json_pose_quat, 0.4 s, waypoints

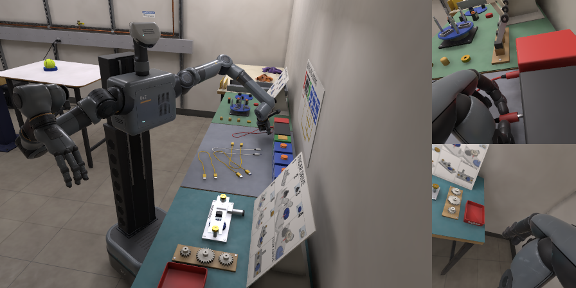R 370 -526 316, 0 0 -100, 100 0 0, 96, tips 17 -13 122, 29 106 123, 6 107 125, -18 107 121. L 383 648 30, 31 22 -93, 75 -65 9, 0, tips 18 -33 108, 25 -55 109, 6 -45 63, -14 -43 56. Base. Camera 1127 -828 789, -54 70 -46, 78 63 4
{"right": {"position": [0.370, -0.526, 0.316], "rotation": [0.000, -0.707, -0.707, 0.000], "gripper": 0.096, "thumb": [0.017, -0.013, 0.122], "index": [0.029, 0.106, 0.123], "middle": [0.006, 0.107, 0.125], "ring": [-0.018, 0.107, 0.121]}, "left": {"position": [0.383, 0.648, 0.030], "rotation": [0.038, -0.888, -0.416, -0.190], "gripper": 0.000, "thumb": [0.018, -0.033, 0.108], "index": [0.025, -0.055, 0.109], "middle": [0.006, -0.045, 0.063], "ring": [-0.014, -0.043, 0.056]}, "base": [0.000, 0.000, 0.000]}

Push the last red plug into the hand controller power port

{"left": {"position": [0.386, 0.650, 0.032], "rotation": [0.038, -0.888, -0.416, -0.191], "thumb": [0.020, -0.044, 0.102], "index": [0.024, -0.045, 0.103], "middle": [0.006, -0.045, 0.064], "ring": [-0.014, -0.043, 0.057]}}
